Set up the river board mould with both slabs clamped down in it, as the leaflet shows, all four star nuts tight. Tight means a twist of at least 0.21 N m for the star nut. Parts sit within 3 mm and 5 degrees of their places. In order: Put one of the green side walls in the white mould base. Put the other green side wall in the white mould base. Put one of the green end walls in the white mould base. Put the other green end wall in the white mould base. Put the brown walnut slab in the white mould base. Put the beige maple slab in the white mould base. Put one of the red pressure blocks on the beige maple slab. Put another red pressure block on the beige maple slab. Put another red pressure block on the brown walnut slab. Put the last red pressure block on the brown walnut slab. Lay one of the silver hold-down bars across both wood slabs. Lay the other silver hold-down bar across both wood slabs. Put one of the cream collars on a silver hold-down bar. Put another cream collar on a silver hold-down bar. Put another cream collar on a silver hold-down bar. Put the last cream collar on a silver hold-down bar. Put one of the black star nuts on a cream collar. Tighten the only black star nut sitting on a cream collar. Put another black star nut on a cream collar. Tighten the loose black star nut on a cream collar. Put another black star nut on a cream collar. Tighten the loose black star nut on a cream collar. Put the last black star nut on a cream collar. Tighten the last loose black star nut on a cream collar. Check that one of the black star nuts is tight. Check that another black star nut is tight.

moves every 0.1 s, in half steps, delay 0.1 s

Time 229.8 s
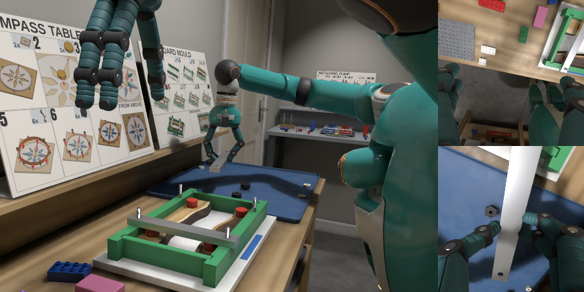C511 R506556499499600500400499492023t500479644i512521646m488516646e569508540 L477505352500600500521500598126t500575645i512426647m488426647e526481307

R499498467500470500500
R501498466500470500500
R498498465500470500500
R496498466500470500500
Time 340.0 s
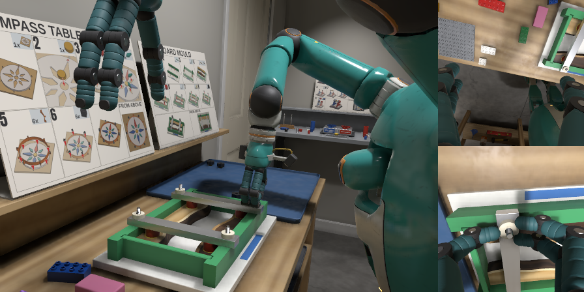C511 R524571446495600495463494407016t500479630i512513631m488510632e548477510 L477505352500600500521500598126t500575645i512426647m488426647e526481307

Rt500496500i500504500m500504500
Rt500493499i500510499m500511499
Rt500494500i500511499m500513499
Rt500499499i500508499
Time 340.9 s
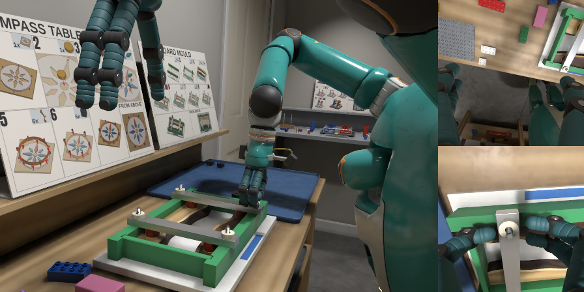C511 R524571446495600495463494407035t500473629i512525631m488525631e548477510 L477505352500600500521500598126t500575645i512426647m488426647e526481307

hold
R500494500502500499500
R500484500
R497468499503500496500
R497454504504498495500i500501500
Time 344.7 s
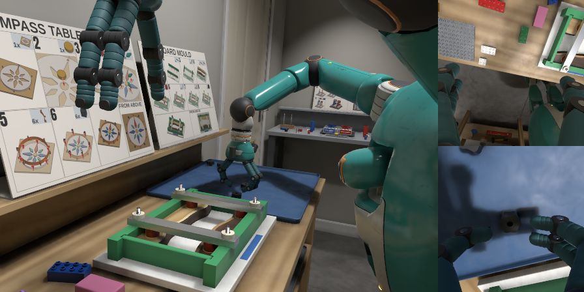C511 R519581506500600500579499439043t500469629i512530631m488530631e577492541 L477505352500600500521500598126t500575645i512426647m488426647e526481307

R498520501e492502497
R498520501
R498518501501498502500
R498516501i500499500m500499500
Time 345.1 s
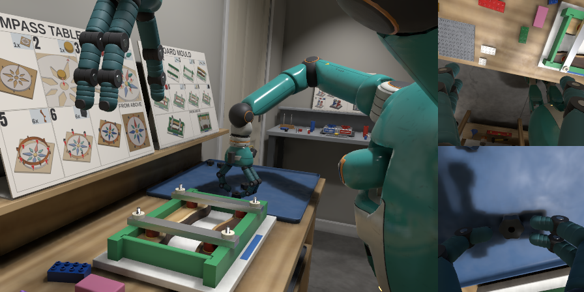C511 R518585506500600500579499439043t500469629i512530631m488530631e575493540 L477505352500600500521500598126t500575645i512426647m488426647e526481307

R500514500
R500510500t500501500
hold
hold
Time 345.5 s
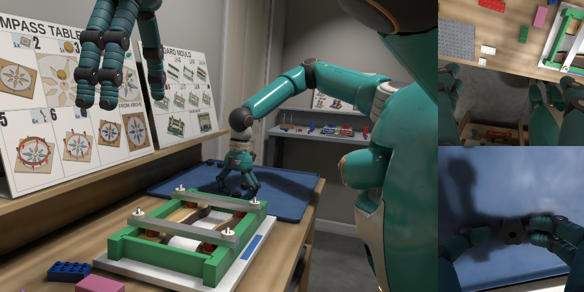C511 R518588506500600500580500440043t500469629i512529631m488529631e574494540 L477505352500600500521500598126t500575645i512426647m488426647e526481307

hold
Rt500505500i500495500m500495500
hold
Ri500495500m500495500
Rt500503500i500495500m500495500
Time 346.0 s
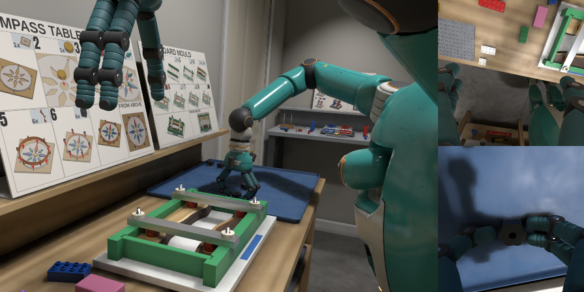C511 R518588506500600500580500440034t500474629i512525631m488525631e574494540 L477505352500600500521500598126t500575645i512426647m488426647e526481307

Ri500495500m500495500
Rt500502500i500495500m500495500
Rt500503500i500495500m500495500
Rt500503500i500495500m500495500
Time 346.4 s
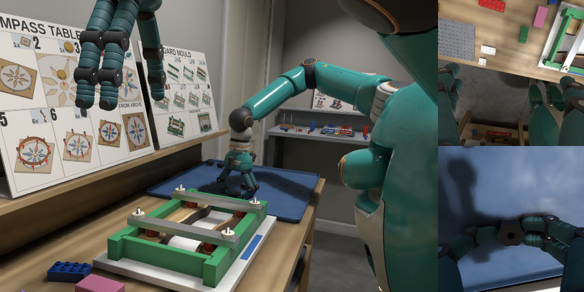C511 R518588506500600500580500440027t500476629i512520631m488520631e574494540 L477505352500600500521500598126t500575645i512426647m488426647e526481307

Rt500499500i500499500m500499500
Rt500502498i500498498m500498498
Rt500505497i500496497m500496497
Rt500508496i500494497m500494497
Ri500495498m500495498
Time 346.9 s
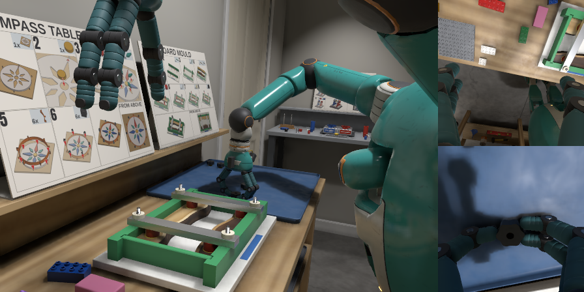C511 R518588506500600500580500440025t500477629i512518630m488518630e574494540 L477505352500600500521500598126t500575645i512426647m488426647e526481307

Rt500508497i500494498m500494498
Ri500493498
Rm500493498
hold
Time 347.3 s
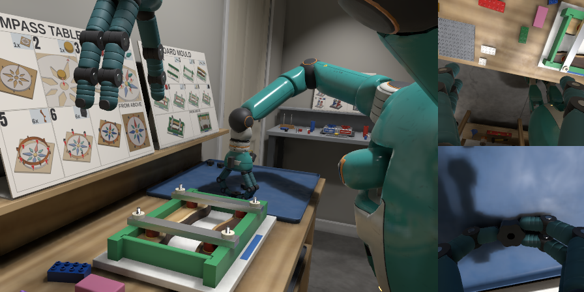C511 R518588506500600500580500440023t500478628i512518630m488518630e574494540 L477505352500600500521500598126t500575645i512426647m488426647e526481307

R500496500
R500490500
R500478500
R500462500500498500500
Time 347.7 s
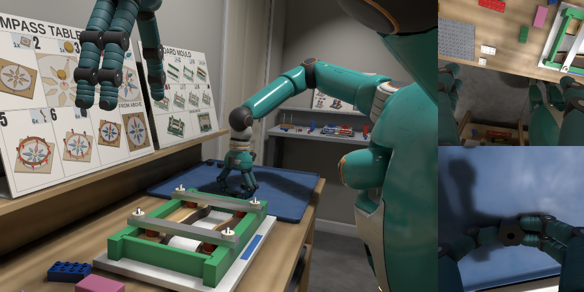C511 R518587506500600500580500440023t500478629i512518631m488517631e574494540 L477505352500600500521500598126t500575645i512426647m488426647e526481307

R500446500500496500500
R500434500500494500500
R499426498499494498500e517470498
R498420496499494498500
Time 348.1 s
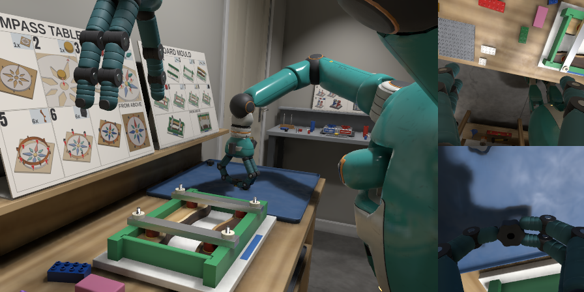C511 R518576506499600500582501442023t500478629i512518631m488517631e578490541 L477505352500600500521500598126t500575645i512426647m488426647e526481307

R500424487502492499500
R503432471502490499500
R507448452499488498500
R509472435499486498500
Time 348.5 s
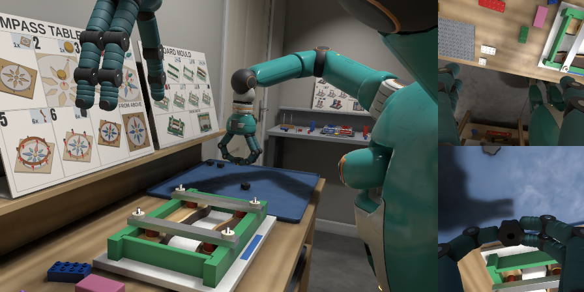C511 R518559503500600500585500447023t500478629i512518631m488517631e581484540 L477505352500600500521500598126t500575645i512426647m488426647e526481307

R508488424500486500500e466482477
R508496419500486500500
R509500421500486500500
R510500423500486500500
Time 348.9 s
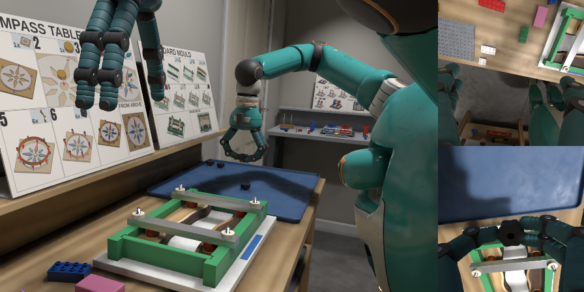C511 R520555486500600500590500457023t500478629i512517631m488517631e574481535 L477505352500600500521500598126t500575645i512426647m488426647e526481307

R508498424499484498500e458484466
R508500424497484499500
R507500422498486501500
R507500422500486500500
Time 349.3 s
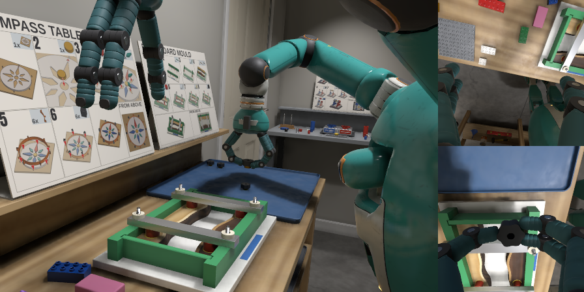C511 R522555469500600500595500468023t500478629i512517631m488517631e564478528 L477505352500600500521500598126t500575645i512426647m488426647e526480307

R508500424500486500500
R508506424500488500500e456490449
R507518436498492501500
R505532457
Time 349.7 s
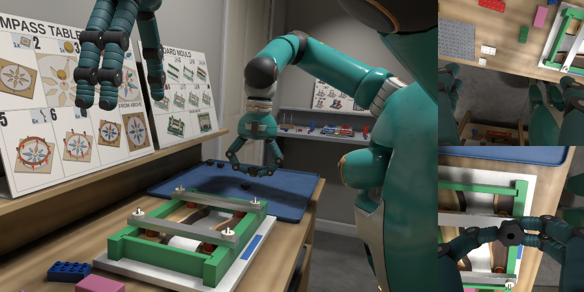C511 R524556452500600501597500478023t500478629i512517631m488517631e554476517 L477505352500600500521500598126t500575645i512426647m488426647e526481307

R501530479500498500500
R501526493
R500516500
hold
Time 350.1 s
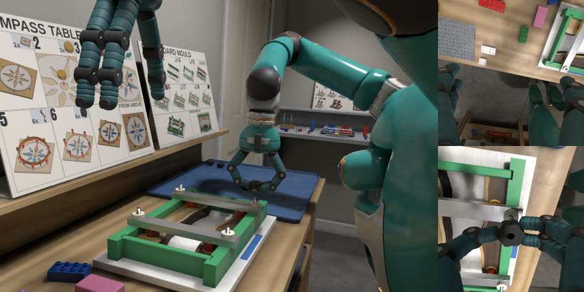C511 R524562446500600501598500480023t500478629i512517631m488517631e548479512 L477505352500600500521500598126t500575645i512426647m488426647e526481307

R501500502498500501500
R500500500
hold
R500502500
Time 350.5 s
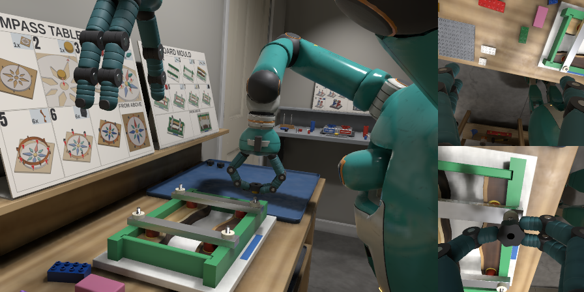C511 R524563446500600500598500480023t500478629i512517631m488517631e548480512 L477505352500600500521500598126t500575645i512426647m488426647e526481307

R500504500
R500506500
R500506500
R500506500
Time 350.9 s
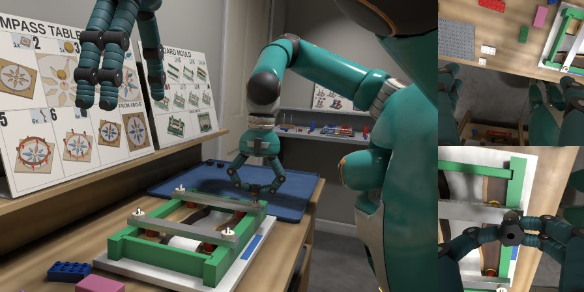C511 R524564446500600500598500480023t500478629i512517631m488517631e548480512 L477505352500600500521500598126t500575645i512426647m488426647e526481307

R500506500
R500506500
R500504500t500507498i500493497m500493497
R500502500
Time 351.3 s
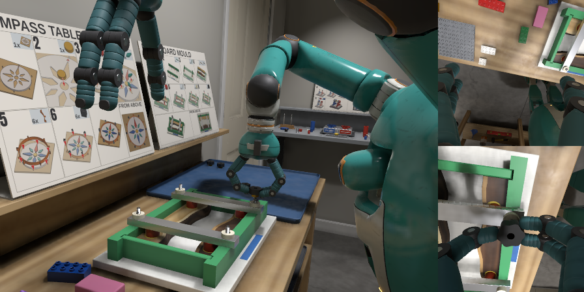C511 R524565446500600500598500480023t500478629i512517631m488517631e548481512 L477505352500600500521500598126t500575645i512426647m488426647e526481307

R500502500
R500502500
R500504500
hold
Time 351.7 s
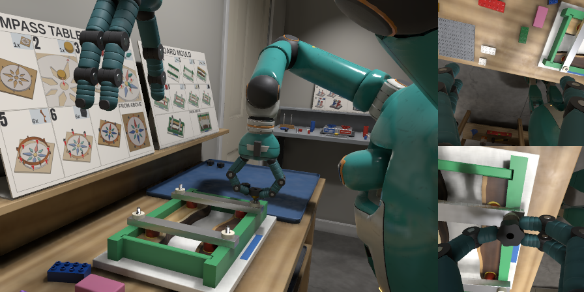C511 R524565446500600500598500480023t500478629i512517630m488517631e547481512 L477505352500600500521500598126t500575645i512426647m488426647e526481307

R498502501
R498502501
hold
R500502500
R500504500
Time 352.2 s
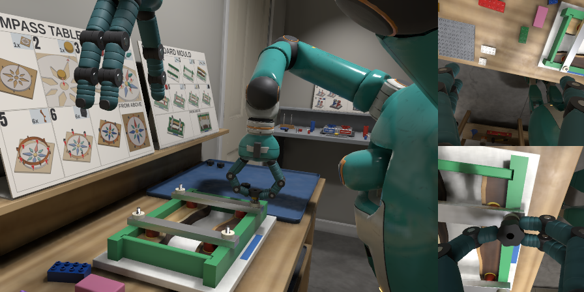C511 R524566446500600500598500480023t500478630i512517630m488517631e547481512 L477505352500600500521500598126t500575645i512426647m488426647e526481307

R500504500
R500504500
hold
R498502501
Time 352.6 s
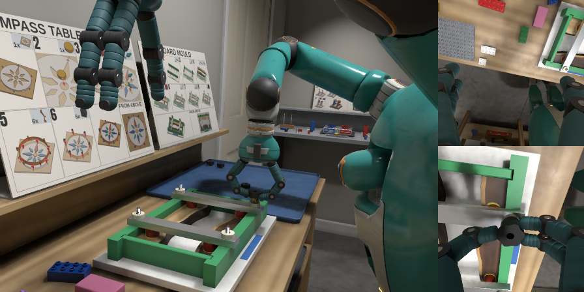C511 R524567446500600500598500480023t500478630i512517630m488517631e547482512 L477505352500600500521500598126t500575645i512426647m488426647e526481307

R500500500
hold
hold
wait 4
R498500501500526500500
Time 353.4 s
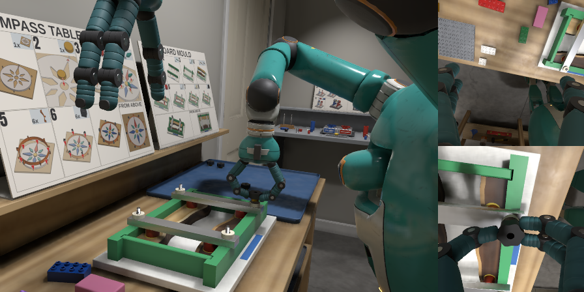C511 R524567446500600500598500480023t500478630i512517631m488517631e547482512 L477505352500600500521500598126t500575645i512426647m488426647e526481307

R498502501500562500500
R497502499500582500500
R497504499500586500500
R497504499500586500500
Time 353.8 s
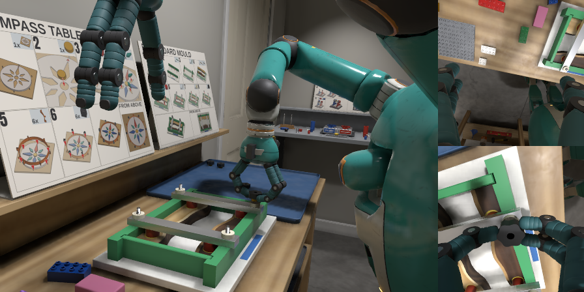C511 R524567446500600500578500437022t500478629i512517631m488517631e547481512 L477505352500600500521500598126t500575645i512426647m488426647e526481307

R497502499499588498500
R496502500499588498500
R496502500500586500500
R496502502500588500500
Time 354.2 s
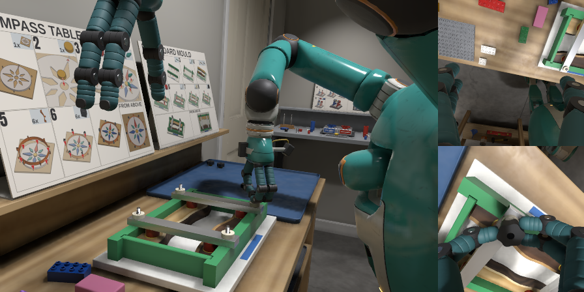C511 R524567446500600500522500403022t500478629i512517630m488517631e547480511 L477505352500600500521500598126t500575645i512426647m488426647e526481307

R496502502500588500500
R496502502500576500500
R496502500500542500500
R496502502500514500500
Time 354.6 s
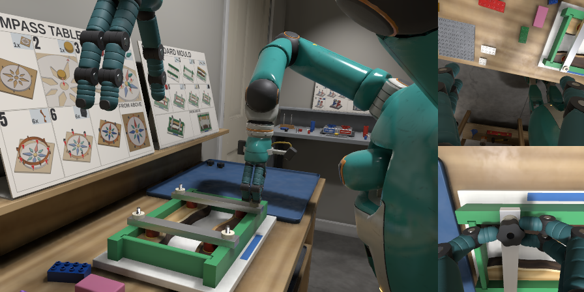C511 R524567446500600500465500406022t500478629i512517630m488517631e547479510 L477505351500600500521500598126t500575645i512426647m488426647e526481307

R496502502500502500500
hold
Re498492492
R498502501
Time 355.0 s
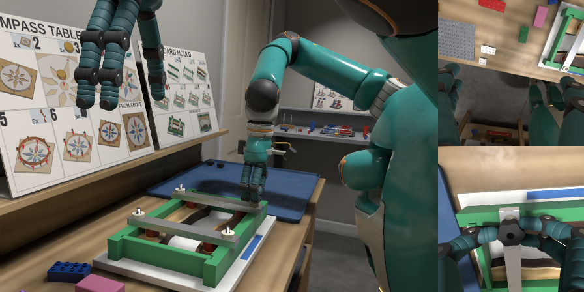C511 R524567446500600500462500407022t500478629i512517630m488517630e547479510 L477505351500600500521500598126t500575645i512426647m488426647e526481307

hold
hold
Ri500495498m500495498
Rt500506497m500496498
Rt500505498i500496498
hold
Rt500504498m500497498
hold
hold
Ri500497499m500497499
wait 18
R498502501500502500500
R498502501500514500500
